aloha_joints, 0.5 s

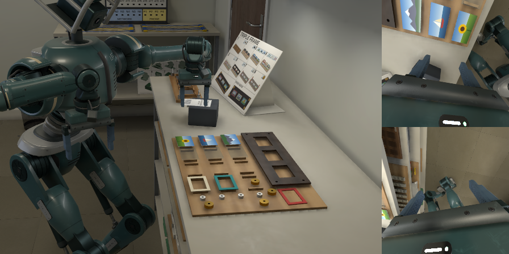R joints 118 72 -99 131 -72 97 -95, 320 -272 939, 0 0 -100, -44 -90 0, 110. L joints 87 60 -68 126 -80 107 17, 349 235 933, 0 1 -100, -77 -64 0, 72. Torso joints 279. Base. Camera 1156 -1135 1513, -47 79 -39, 85 52 3
[1.517, 1.055, -1.183, 2.202, -1.389, 1.865, 0.291, 0.66, 2.052, 1.260, -1.732, 2.286, -1.263, 1.698, -1.656, 1.00, 0.279, 0.000, 0.000, 0.000]

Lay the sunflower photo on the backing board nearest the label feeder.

[1.482, 0.790, -1.385, 2.146, -1.558, 1.706, 0.473, 0.66, 2.073, 1.261, -1.761, 2.288, -1.263, 1.687, -1.658, 1.00, 0.280, 0.000, 0.000, 0.000]
